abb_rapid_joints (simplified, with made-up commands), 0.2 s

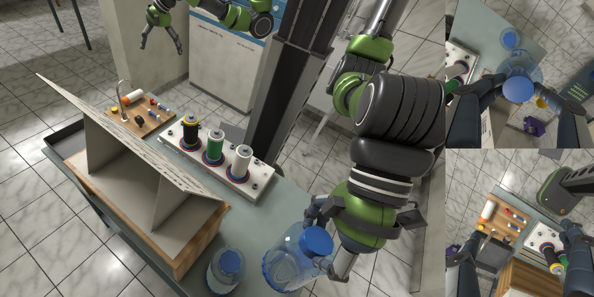R joints 36 -19 134 -10 -77 -165, 319 -419 305, 0 0 -100, -61 79 0, 126, tips 0 -75 145, 12 74 146, -12 74 146. L joints 11 33 86 -11 -79 -164, 692 363 393, 1 0 -100, 88 48 1, 40, tips 0 28 144, 12 -29 146, -12 -29 146. Torso joints 841. Base. Camera 907 275 750, -57 -32 -76, -60 79 12
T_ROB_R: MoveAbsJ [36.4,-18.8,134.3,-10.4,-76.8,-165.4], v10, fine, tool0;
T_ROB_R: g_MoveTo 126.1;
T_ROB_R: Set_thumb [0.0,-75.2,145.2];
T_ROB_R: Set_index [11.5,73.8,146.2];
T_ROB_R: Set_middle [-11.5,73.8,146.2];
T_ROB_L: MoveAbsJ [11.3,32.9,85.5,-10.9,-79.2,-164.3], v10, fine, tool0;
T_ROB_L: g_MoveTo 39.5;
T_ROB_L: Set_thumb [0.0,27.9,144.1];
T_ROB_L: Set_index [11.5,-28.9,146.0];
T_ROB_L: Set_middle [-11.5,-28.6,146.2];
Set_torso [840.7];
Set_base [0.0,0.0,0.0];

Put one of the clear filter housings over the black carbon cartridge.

T_ROB_R: Set_index [11.5,73.7,146.3];
T_ROB_R: Set_middle [-11.5,73.7,146.3];
T_ROB_L: MoveAbsJ [8.4,25.0,99.5,-12.5,-86.2,-163.1], v300, fine, tool0;
T_ROB_L: g_MoveTo 24.9;
T_ROB_L: Set_thumb [0.0,7.0,137.1];
T_ROB_L: Set_index [11.5,-12.2,141.2];
T_ROB_L: Set_middle [-11.5,-10.6,141.2];
Set_base [-0.1,0.0,0.0];
